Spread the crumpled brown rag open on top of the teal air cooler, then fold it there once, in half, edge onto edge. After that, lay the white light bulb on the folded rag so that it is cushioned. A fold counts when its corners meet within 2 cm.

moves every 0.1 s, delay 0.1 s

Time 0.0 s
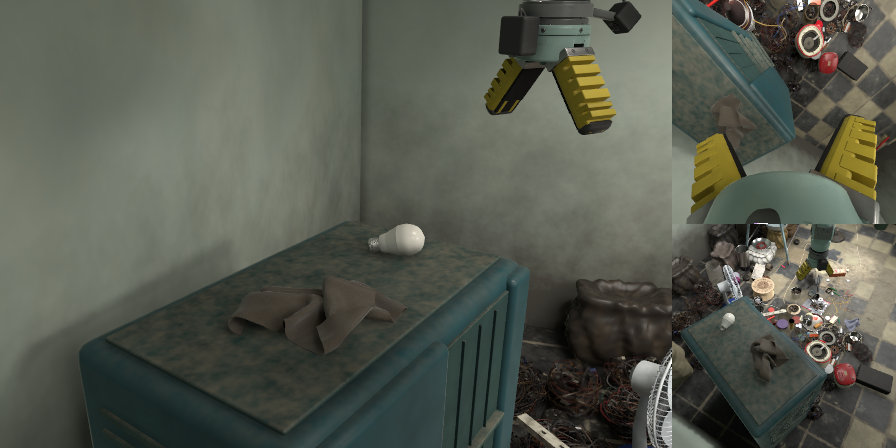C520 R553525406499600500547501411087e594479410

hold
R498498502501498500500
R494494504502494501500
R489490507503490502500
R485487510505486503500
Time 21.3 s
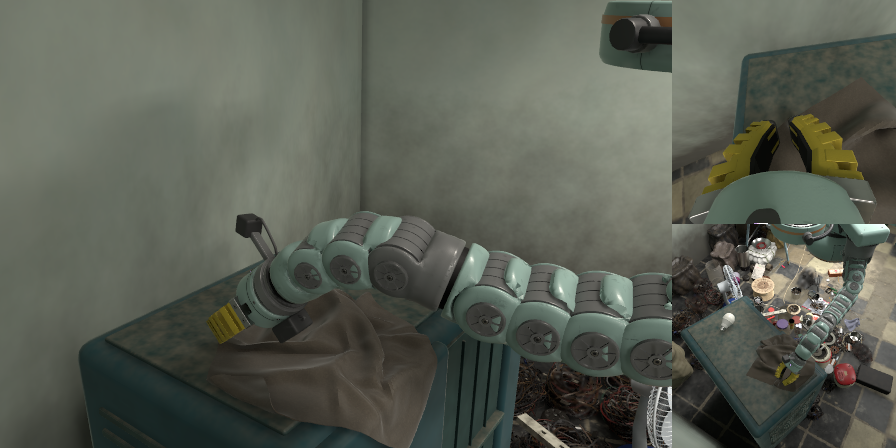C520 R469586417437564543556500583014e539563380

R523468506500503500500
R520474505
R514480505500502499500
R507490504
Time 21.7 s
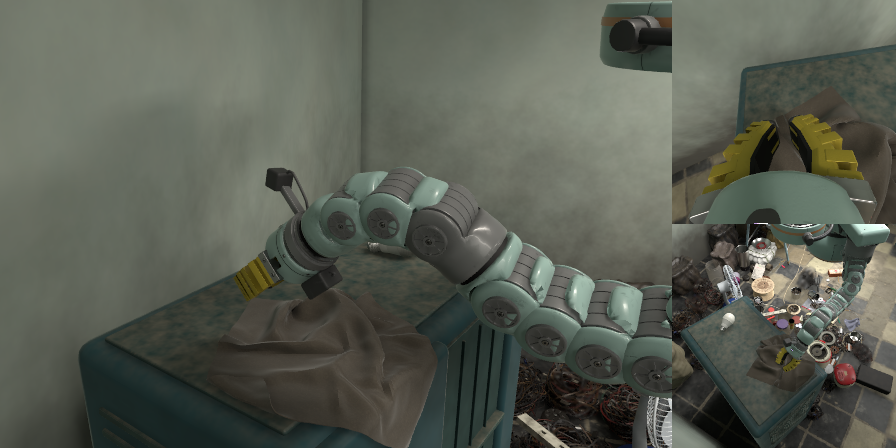C520 R477574419438564545559500581014e544562384

hold
hold
hold
hold
R502509494499498498500
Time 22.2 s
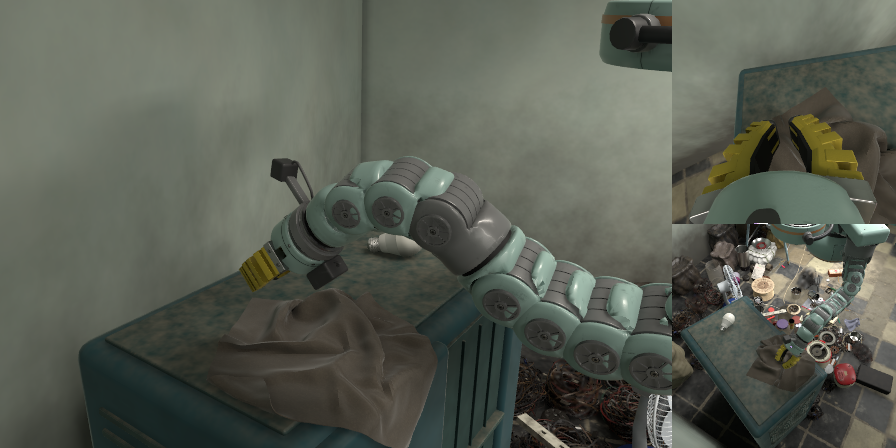C520 R478574420439565545559499581014e543561384

R504520487497495496500
R505531482495493494500
R505535480495491492500
R503533485495493491500
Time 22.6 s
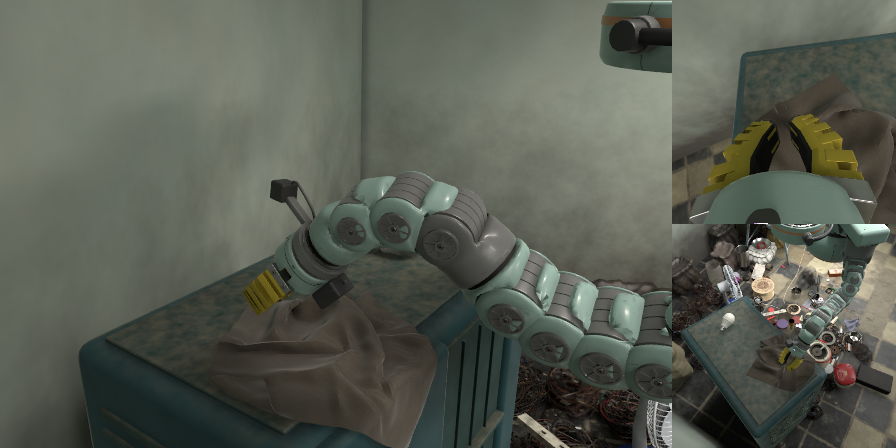C520 R479583414440571537552500585014e546567384

R501528491495496492500
R500521495496498494500
R499516498498499496500
R498513498498500497500
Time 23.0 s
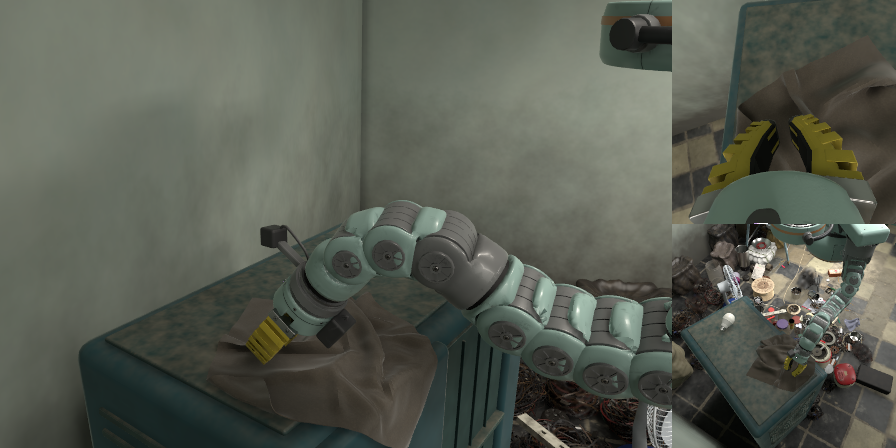C520 R480594410445578530547500588014e545569384

R496510494498500497500
R492504488
R489500483
R489499482
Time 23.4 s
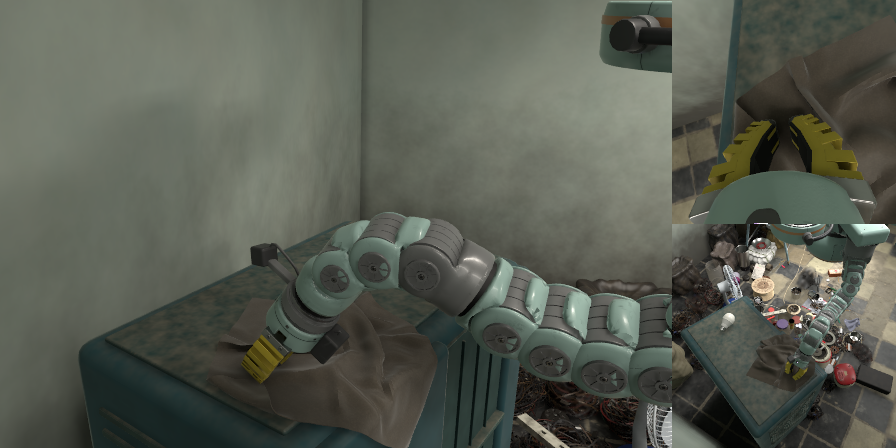C520 R478598408448581528547500588014e542568381

R489500481
R488500482
R488500481
R489498481
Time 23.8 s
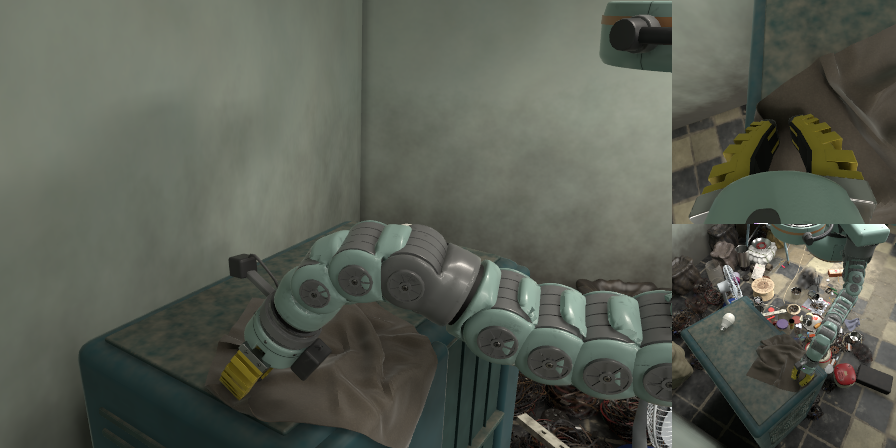C520 R472598399449581528547500588014e537564373

R490500481
R489500481
R489497482501500501500
R494490489502501503500
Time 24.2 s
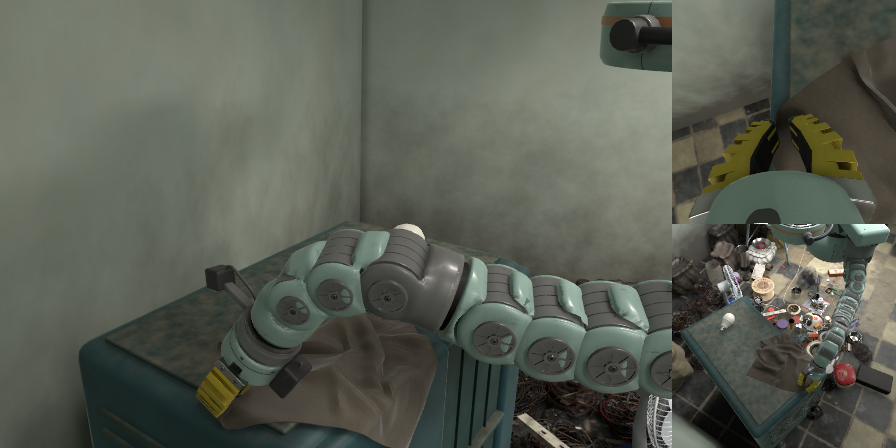C520 R467598390448581528547500588014e534560366

R498481497503501506500
R501478506504500507500
R502480515504500508500
R503479529505501510500
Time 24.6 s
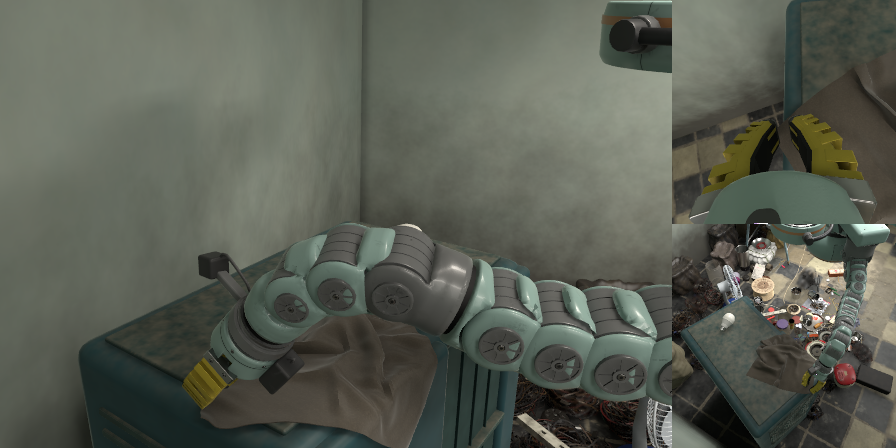C520 R466591389443576531548499588014e536561365

R504478541507502511500
R506481548507503511500
R506484550506503511505
R506493550506505510500
